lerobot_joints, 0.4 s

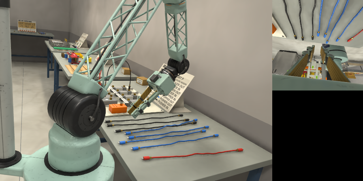R joints 40 31 124 13 68 11, 374 -190 127, -37 59 -72, -87 -50 4, 30. Torso joints 19. Base. Camera -617 -176 534, 96 -1 -29, 3 -99 13
{"j1.pos": 39.6, "j2.pos": 31.2, "j3.pos": 124.4, "j4.pos": 13.5, "j5.pos": 67.7, "j6.pos": 11.3, "grip.pos": 17, "t1.pos": 18.8, "forward.pos": 0.0, "left.pos": 0.0, "turn_left.pos": 0.0}

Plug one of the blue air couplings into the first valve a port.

{"j1.pos": 40.6, "j2.pos": 36.3, "j3.pos": 125.4, "j4.pos": 15.5, "j5.pos": 62.4, "j6.pos": 7.1, "grip.pos": 17, "t1.pos": 18.9, "forward.pos": 0.0, "left.pos": -0.1, "turn_left.pos": 0.0}
